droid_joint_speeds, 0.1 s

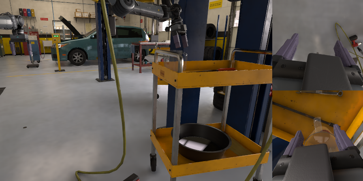R joints 6 36 50 59 31 -90 52, 191 -827 941, -23 -20 -95, -64 77 0, 79. L joints 2 0 -5 97 -1 -100 6, 446 209 887, 0 0 -100, 0 -100 0, 94. Torso joints 558. Base. Camera -913 -414 982, 95 -12 -27, -12 -99 0

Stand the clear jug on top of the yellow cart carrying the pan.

[-0.17, 0.14, -0.18, 0.45, 0.15, -0.55, 0.02, 0.08, 0.00, 0.00, -0.01, 0.00, 0.00, 0.00, 0.00, 0.00, 0.000, 0.000, 0.000, 0.00]
